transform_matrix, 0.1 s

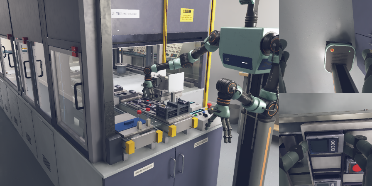R 375 -686 183, 0 0 -100, -27 96 0, 60, tips 0 -38 145, 12 38 147, -12 38 147. L 428 230 276, 13 1 -99, 2 -100 0, 126, tips 0 75 145, 12 -74 147, -12 -74 147. Base. Camera 1184 1062 798, -37 -88 -29, -92 39 0
right matrix: -0.964 -0.266 -0.001 0.375 -0.266 0.964 0.001 -0.686 0.001 0.001 -1.000 0.183; gripper: 0.060; thumb: 0.000 -0.038 0.145; index: 0.012 0.038 0.147; middle: -0.012 0.038 0.147
left matrix: 0.991 0.016 0.130 0.428 0.015 -1.000 0.006 0.230 0.130 -0.004 -0.992 0.276; gripper: 0.126; thumb: 0.000 0.075 0.145; index: 0.012 -0.074 0.147; middle: -0.012 -0.074 0.147
base: 0.000 0.000 0.000

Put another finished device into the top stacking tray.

right matrix: -0.964 -0.265 -0.001 0.376 -0.265 0.964 -0.001 -0.686 0.001 -0.001 -1.000 0.194; gripper: 0.044; thumb: 0.000 -0.020 0.142; index: 0.012 0.023 0.145; middle: -0.012 0.023 0.145
left matrix: 0.991 0.016 0.131 0.428 0.015 -1.000 0.006 0.230 0.131 -0.004 -0.991 0.276
